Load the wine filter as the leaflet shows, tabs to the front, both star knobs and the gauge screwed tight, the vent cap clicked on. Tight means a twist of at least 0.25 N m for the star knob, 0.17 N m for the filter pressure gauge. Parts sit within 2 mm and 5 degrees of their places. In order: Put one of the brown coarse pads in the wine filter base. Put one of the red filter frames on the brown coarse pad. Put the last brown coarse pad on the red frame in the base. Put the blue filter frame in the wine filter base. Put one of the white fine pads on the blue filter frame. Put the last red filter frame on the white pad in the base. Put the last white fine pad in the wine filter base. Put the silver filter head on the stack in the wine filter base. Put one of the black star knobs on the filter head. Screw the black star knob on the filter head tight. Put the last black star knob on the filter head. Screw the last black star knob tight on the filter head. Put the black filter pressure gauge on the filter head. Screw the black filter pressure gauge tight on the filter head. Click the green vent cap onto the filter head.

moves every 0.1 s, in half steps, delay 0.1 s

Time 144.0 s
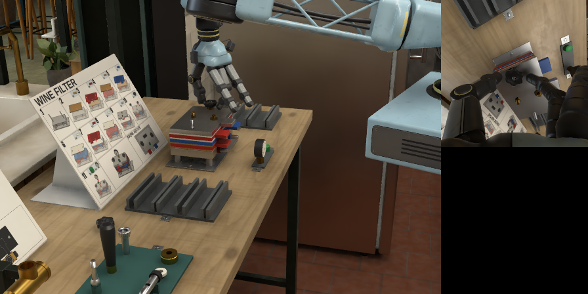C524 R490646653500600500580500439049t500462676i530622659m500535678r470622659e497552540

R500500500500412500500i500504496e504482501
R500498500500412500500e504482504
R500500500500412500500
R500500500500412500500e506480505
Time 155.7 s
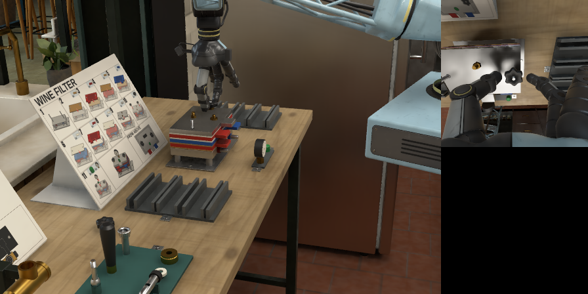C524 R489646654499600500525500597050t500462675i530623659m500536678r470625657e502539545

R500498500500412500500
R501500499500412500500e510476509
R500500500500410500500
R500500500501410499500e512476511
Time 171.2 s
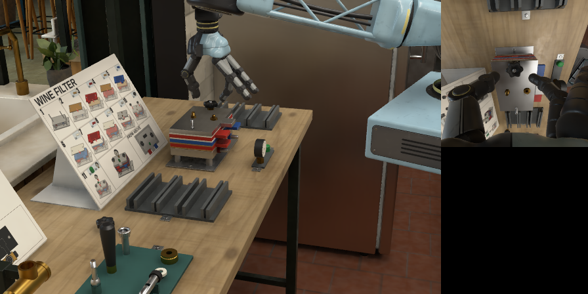C524 R488637650499600501592501460059t500457676i530624657m500540678r470625657e498547534

R452504404e498498412
R449510398499496499500e500500409
R450510397499496499500e503500409
R449512398500496500500e506502412
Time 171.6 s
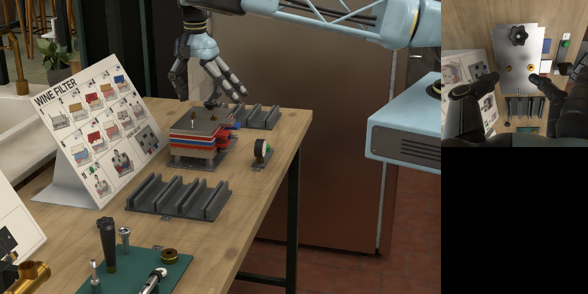C524 R478637630499600500592501462059t500457676i530624657m500540678r470625657e498547516

R447512397500496500500e509504414
R449512395499494499500e512504417
R447512397499494499500e515504420
R449512398499494501500e517504424
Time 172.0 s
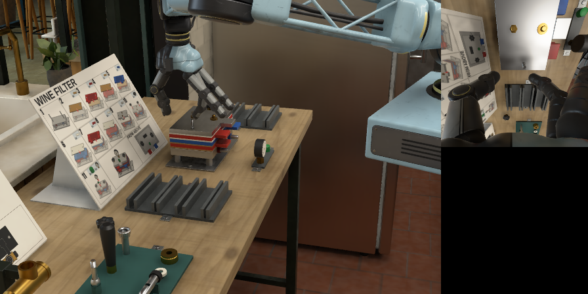C524 R468640609500600500594500465059t500457676i530624657m500540678r470625657e501547498

R449512398499496501500e518506425
R450510397500496500500e520506427
R447512397500494500500e521506431
R447512397e522508436
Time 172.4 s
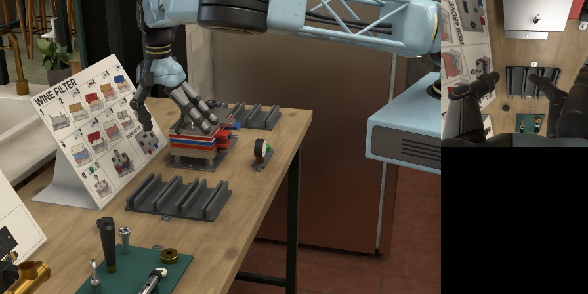C524 R457642588500600501595501467059t500457676i530624657m500540678r470625657e505549483

R447512397497496500500e523508438
R449510395497494500500e523510441
R449512398499494501500e522512445
R449512398500494500500e523508451
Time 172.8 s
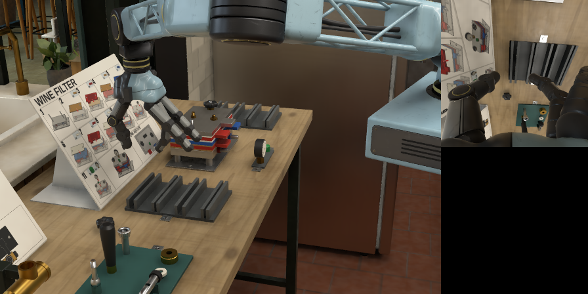C524 R447645567500600500596500471059t500457676i530624657m500540678r470625657e509551471

R449512398500496500500e523508453
R449512398499496501500e521514455
R452516404499496501500e518518462
R457520413499496501500e514518469
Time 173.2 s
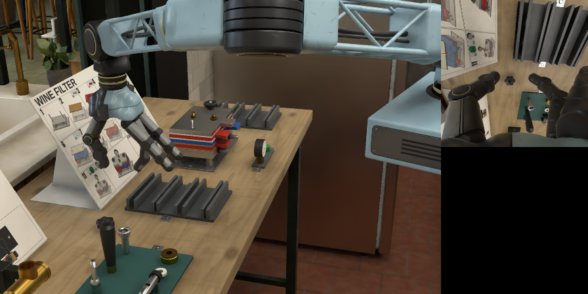C524 R436647546500600500596500474059t500457676i530624657m500540678r470625657e514554462

R468534437499496501500e507524480
R482546463499496501500
R492558485500496500500
R497562495
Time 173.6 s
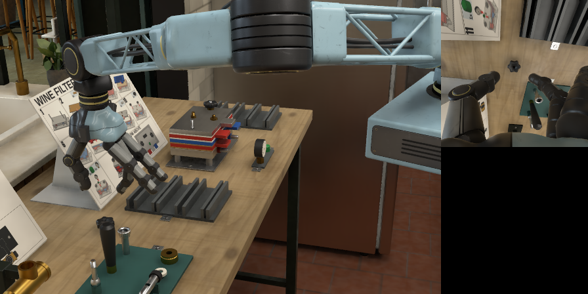C524 R431655534500600500597500476059t500457676i530624657m500540678r470625657e514559459

R500552500e493532502
R501536501499500501500
R501516501
R501506501
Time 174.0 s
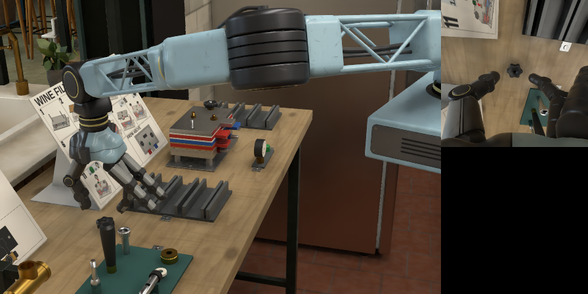C524 R430664534500600500597500477059t500457676i530624657m500540678r470625657e513564459

hold
hold
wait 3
R500510497500498500500
R500522494
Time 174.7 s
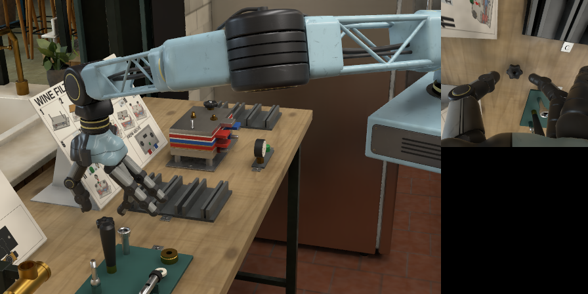C524 R430665534499600500597501477059t500457676i530624657m500540678r470625657e513564459

R500534494501498499500
R500536497e496526502
R501530499e496526502
R500522500
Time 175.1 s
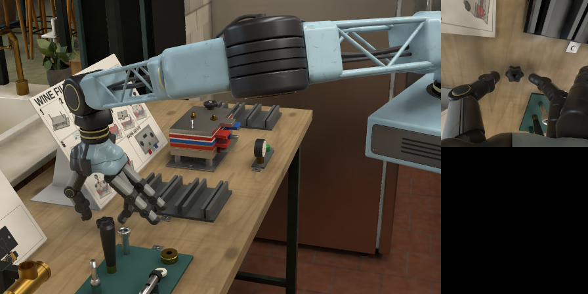C524 R430671533500600500598500478059t500457676i530624657m500540678r470625657e513569460

R500510500500498500500
hold
hold
Rt500502500m500498500
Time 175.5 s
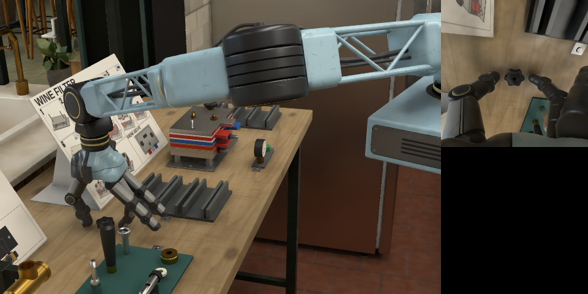C524 R430673533500600500598500479059t500458676i530624657m500540678r470625657e512569460

Rt500505500m500495500
hold
Rt500505500m500495500
Rt500505500m500495500
Rt500505500m500495500
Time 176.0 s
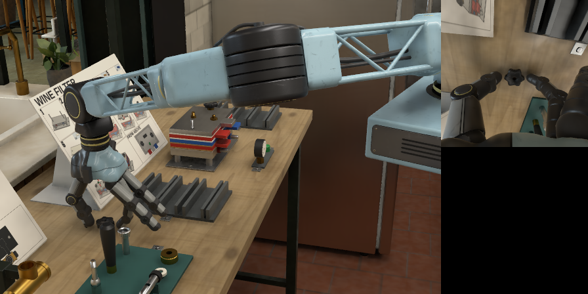C524 R430673533500600500598500479048t500463676i530624657m500534678r470625657e513569460

Rt500506500m500495500
Rt500506500m500495500
Rt500506500m500495500
Rt500506500m500495500
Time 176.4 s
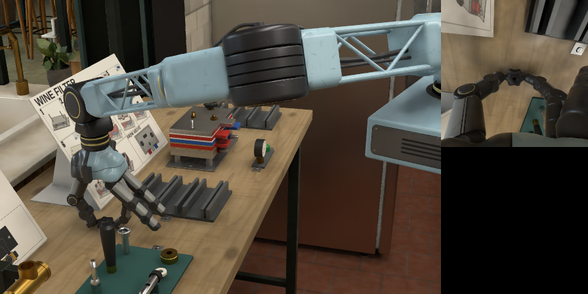C524 R430673533500600500598500479036t500469676i530624657m500529678r470625657e513569460

Rt500506500m500495500
Rt500501500m500499500
Rt500511496i500498501m500482494r500497503
Rt500522491i500495504m500465484r500493506
Rt500531486i500492506m500454476r500493506
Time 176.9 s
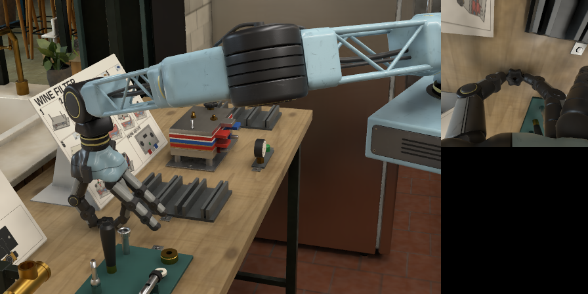C524 R430673533500600500598500479030t500472676i530623659m500526678r470624658e513569460

Ri500492506r500492506
Rt500530487i500492506m500455476r500492506
Ri500492505r500492506
Ri500492505r500492505
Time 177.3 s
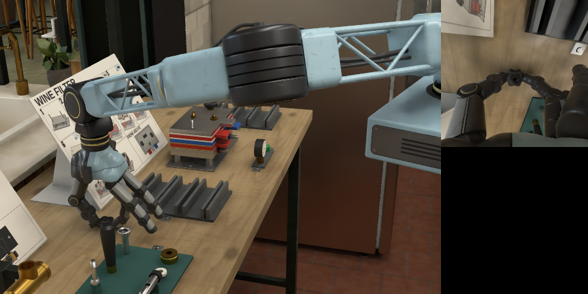C524 R430673533500600500598500479028t500474675i530614665m500525678r470614666e513569460

Ri500492505r500492505
R500494500i500492505r500492505
R500488500i500492505r500492505
R501472501i500492504r500493504
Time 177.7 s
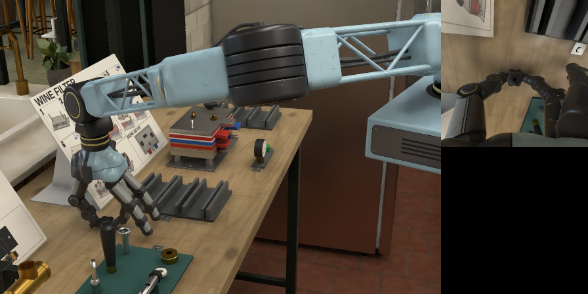C524 R430673533500600500598500479028t500474675i530604671m500525678r470605672e513569460

R501456501i500491504r500496502
R500436500e505466497
R500422500r500498501e508460497
R503416505500486500500e508452500
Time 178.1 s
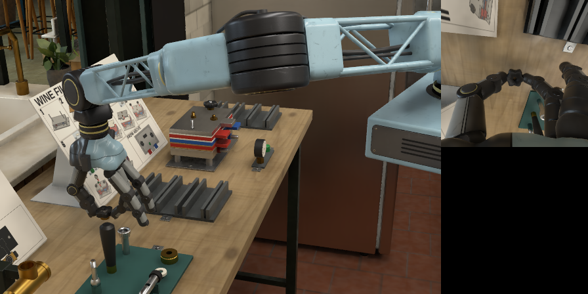C524 R430663533500600500598500479028t500474675i530595675m500525678r470599675e514562459

R509420516499460499500e506450505
R517436532499438499500e502450513
R527458545499430499500e498460517
R533474553500428497500e497462521
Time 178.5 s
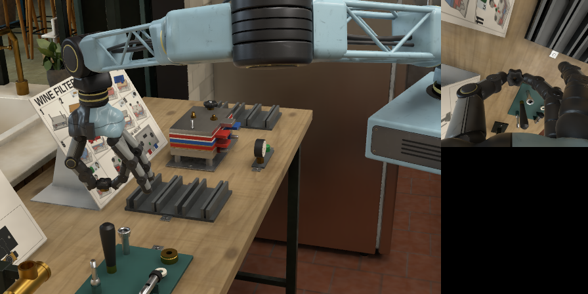C524 R433648537500600500600500509028t500474675i530595676m500525678r470598675e515552461

R533478556501428499500e494466524
R533480559500428500500e495464527
R533482559500426500500e493466529
R535484557499426499500e493466532
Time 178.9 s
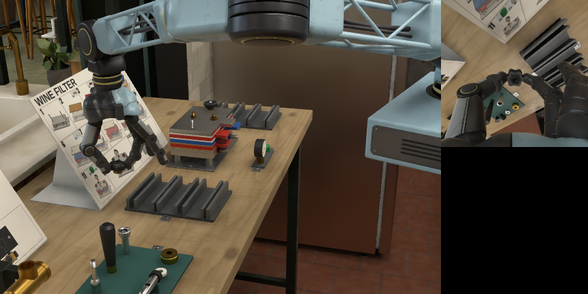C524 R439644549500600500582500557028t500474675i530595676m500525678r470598675e514545466

R533484556500426497500e495464533
R533484556501426499500e495466533
R532482555500426500500e496464534
R534484555500424500500e496464537
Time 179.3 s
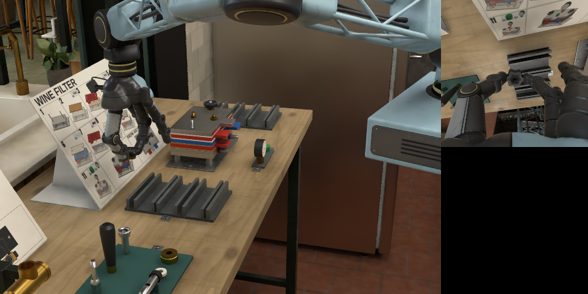C524 R446641560500600500542500591028t500474675i530595676m500525678r470598675e512537473

R533484556500424500500e497460543
R533482556499424499500e498460541
R533482556501422499500e498460544
R533482556501422499500e501460544
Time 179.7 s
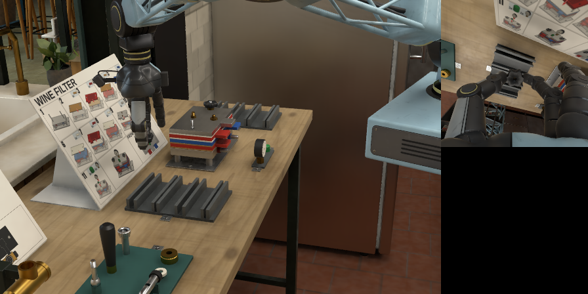C524 R452638572500600500489500599028t500474675i530595676m500525678r470598675e512529482

R534484555500422500500e503458548
R535482557499420499500e503458551
R535484557499420499500e505458555
R532486558501420499500e505460555
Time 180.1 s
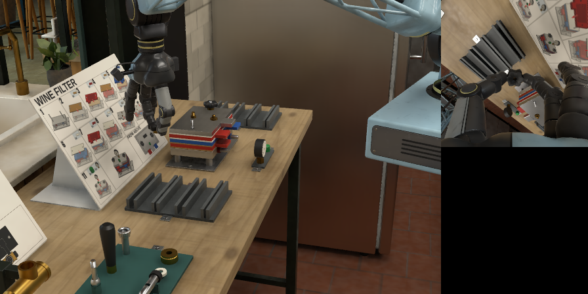C524 R459634583500600500437500578028t500474675i530595676m500525678r470598675e513520492

R533488556501420499500e507460555
R532492555500418500500e508464558
R532498555499418499500e508468560
R529502555500420500500e508470563
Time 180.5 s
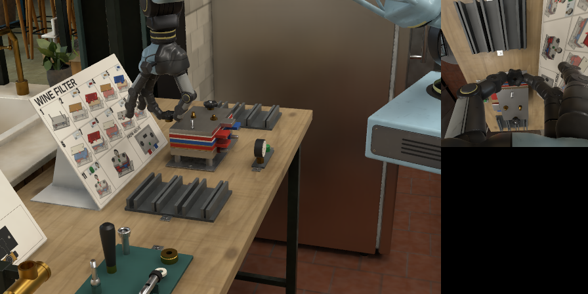C524 R466633595500600500405500531028t500474675i530595676m500525678r470598675e514512504

R529504555500418500500e509470565
R530504556500418500500e510472567
R530504559501418499500e511474569
R530506559501418499500e513476570
